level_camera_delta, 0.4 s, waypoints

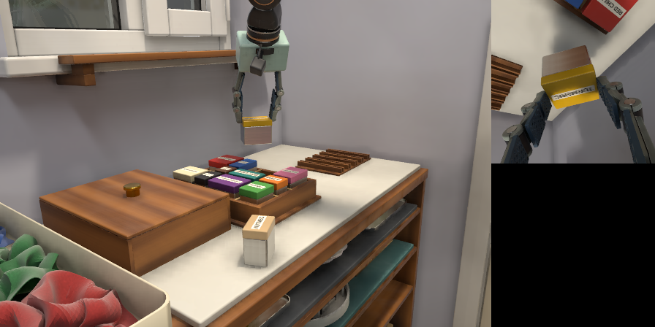R 20 135 902, -8 87 49, -99 -1 -15, 64. Camera 1080, -1 27 96, 100 3 0

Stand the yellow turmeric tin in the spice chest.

R505500424500561500490
